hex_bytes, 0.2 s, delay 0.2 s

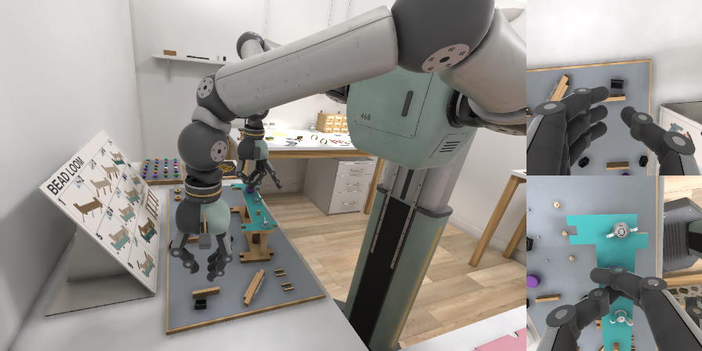R -13 315 717, 0 100 0, 96 0 28, 0, tips 0 -2 142, 23 -14 136, 0 8 145, -23 88 141. L -84 342 380, 0 100 0, -99 0 -17, 14, tips 0 17 145, 23 -15 147, 0 -15 146, -23 -15 146. Camera 456, 3 37 93, 100 -9 0

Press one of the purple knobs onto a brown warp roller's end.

7CA71E736800800800CFC80065388980095684A8009A785D80087E7A2801807805800800800E38800800800800800800800800800800800800
